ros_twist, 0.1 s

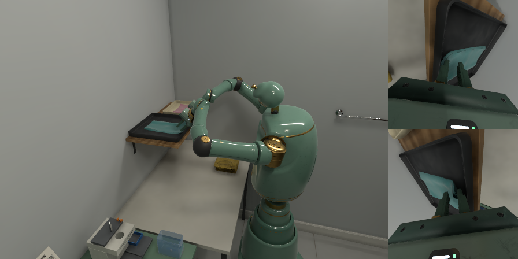R 571 -55 424, 67 17 -72, -73 0 -68, 20. L 570 56 425, 68 -17 -72, 73 0 69, 20. Base. Camera 98 1223 1010, 29 -86 -43, -95 -30 -3

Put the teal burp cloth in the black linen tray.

right_twist: {linear: {x: -0.020, y: -0.007, z: 0.025}, angular: {x: 0.00, y: 0.00, z: 0.00}}
right_gripper: {position: 0.020}
left_twist: {linear: {x: -0.022, y: 0.006, z: 0.023}, angular: {x: 0.00, y: 0.00, z: 0.00}}
left_gripper: {position: 0.020}
cmd_vel: {linear: {x: 0.000, y: 0.000}, angular: {z: 0.00}}
